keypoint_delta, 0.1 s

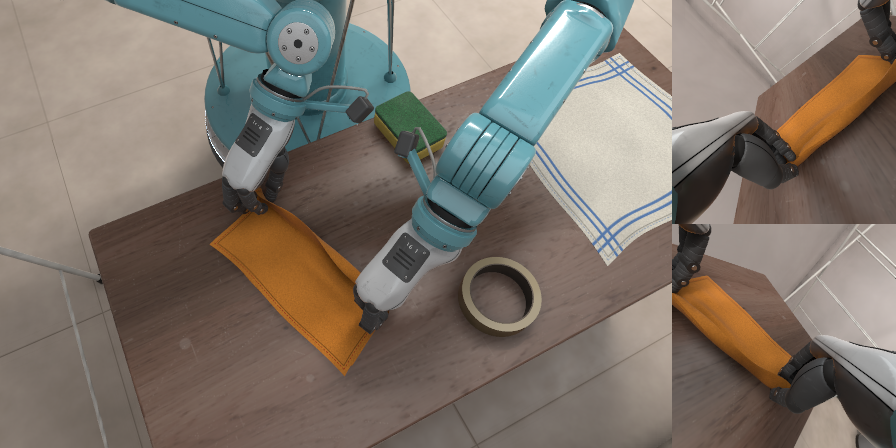R -94 578 335, 0 100 0, -67 0 -74, 5, tips 15 36 124, 19 54 125, 4 58 125. L 55 578 197, 0 100 0, 68 0 73, 5, tips 15 -35 124, 21 -54 126, 4 -57 126. Camera 1099, 0 89 46, 100 0 0

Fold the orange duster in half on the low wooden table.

R502500502534500536468500464t500475501i502527500m500523499 L502500503532500534467500464t500525500i500476500m500478500
